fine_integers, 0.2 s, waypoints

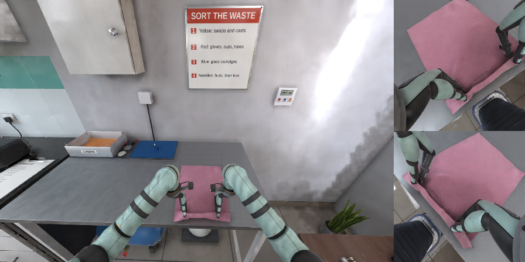R 416 -78 22, -63 12 -77, 77 17 -61, 0, tips 14 34 106, 15 43 105, 7 43 108. L 416 61 22, -59 -26 -76, -79 0 61, 0, tips 11 -36 105, 17 -43 106, 3 -42 107. Base. Head 1 27. Camera 110 2 598, 87 2 -50, 2 -100 0
41588,-7763,2211,-16499,-18806,4646,0,1371,3421,10596,1516,4278,10550,714,4293,10766,41605,6125,2154,18307,-16636,-3699,0,1131,-3565,10524,1699,-4286,10568,306,-4175,10704,0,0,0,247,4734

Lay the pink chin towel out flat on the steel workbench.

41651,-7852,2116,-16654,-19105,4229,0,1466,5877,9624,1666,2960,9989,397,3124,10136,41617,6130,2145,18555,-16981,-3266,0,1534,-5992,9634,1627,-2743,9891,411,-3255,10184,-12,-63,-1,266,4745
